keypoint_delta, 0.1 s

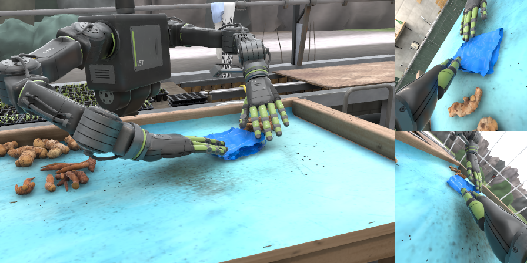R -43 310 650, 28 94 21, 77 -35 53, 29, tips 56 104 74, 27 141 99, 5 154 102, -17 143 100, -40 123 85. L 146 278 815, 15 98 -8, 8 7 99, 30, tips 55 -104 75, 27 -143 97, 4 -153 102, -18 -145 98, -40 -123 85. Camera 1181, -1 31 95, 100 5 0

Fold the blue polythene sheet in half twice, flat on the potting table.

R499512501500501499500501499t500500500i500500500m500500500r500502497l500500500 L501508500501500494501501503i499501501m500501500r500500500l500501501
